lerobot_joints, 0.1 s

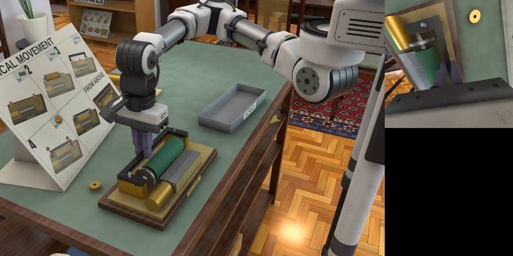R joints 29 99 -85 124 -80 89 4, 571 220 919, 0 0 -100, 100 2 0, 11. Torso joints 605. Base. Camera 172 767 1391, 38 -76 -52, -89 -45 0
{"j1.pos": 29.1, "j2.pos": 98.6, "j3.pos": -85.2, "j4.pos": 123.9, "j5.pos": -80.4, "j6.pos": 88.9, "j7.pos": 3.9, "grip.pos": 10, "t1.pos": 604.5, "forward.pos": 0.0, "left.pos": 0.0, "turn_left.pos": 0.0}

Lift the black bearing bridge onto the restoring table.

{"j1.pos": 29.1, "j2.pos": 99.4, "j3.pos": -83.9, "j4.pos": 123.6, "j5.pos": -79.0, "j6.pos": 89.7, "j7.pos": 3.7, "grip.pos": 0, "t1.pos": 604.6, "forward.pos": 0.0, "left.pos": 0.0, "turn_left.pos": 0.0}
